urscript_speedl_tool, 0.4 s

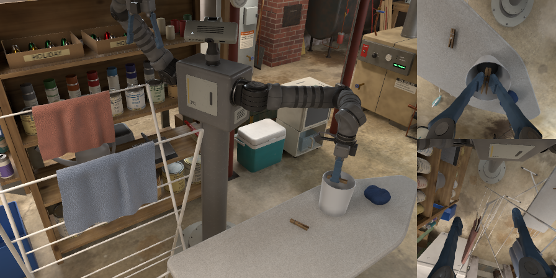R -244 381 1299, 0 100 0, 90 0 -44, 124. L 474 799 1007, 0 100 0, 47 0 88, 12. Camera 1832, 0 53 85, 100 0 0

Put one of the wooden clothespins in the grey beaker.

speedl(in_tool([0.000, 0.000, 0.000, 0.00, 0.00, 0.00]), a=5) # right
rq_move(0) # right
speedl(in_tool([-0.001, 0.004, 0.165, 0.00, 0.00, 0.00]), a=5) # left
rq_move(255) # left
